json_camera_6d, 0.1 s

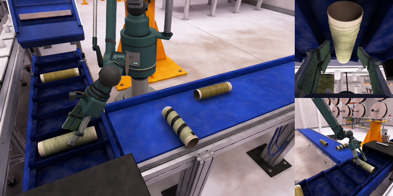R -321 149 791, -59 77 25, 41 55 -73, 82. Camera 684, 1 -78 -62
{"arm": {"position": [-0.321, 0.149, 0.791], "rotation": [0.697, 0.322, 0.640, 0.413, 0.549, -0.726], "gripper": 0.082}}

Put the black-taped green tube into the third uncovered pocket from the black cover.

{"arm": {"position": [-0.306, 0.114, 0.773], "rotation": [0.705, 0.333, 0.626, 0.405, 0.535, -0.741], "gripper": 0.082}}
